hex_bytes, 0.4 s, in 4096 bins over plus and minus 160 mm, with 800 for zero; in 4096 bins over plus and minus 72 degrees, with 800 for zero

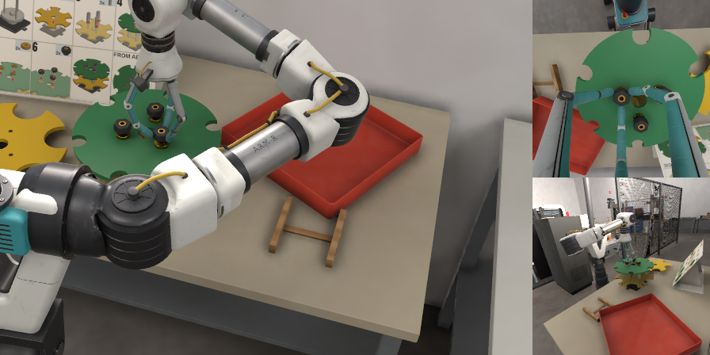R -144 935 1114, 0 100 0, -68 0 73, 33, tips 0 -23 198, 20 11 199, -20 12 199. Base. Camera 1140, 5 68 73, 100 -7 0

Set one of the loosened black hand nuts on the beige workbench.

8027FF8008017FBA14C308007D580F81C81D8017E080A807800800800
